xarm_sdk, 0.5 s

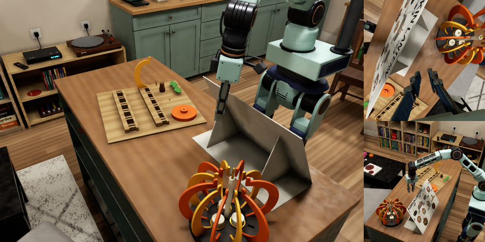R 619 192 249, 8 -6 -99, 69 72 2, 24. Base. Camera 1102 723 716, -45 -68 -58, -84 55 0
arm.set_servo_cartesian([618.7, 191.8, 248.7, 179.0, 5.7, 136.3])
arm.set_gripper_position(148)
base.move(0.0, 0.0, 0.0)

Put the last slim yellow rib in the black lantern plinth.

arm.set_servo_cartesian([606.0, 54.4, 250.2, 179.4, 4.2, 102.0])
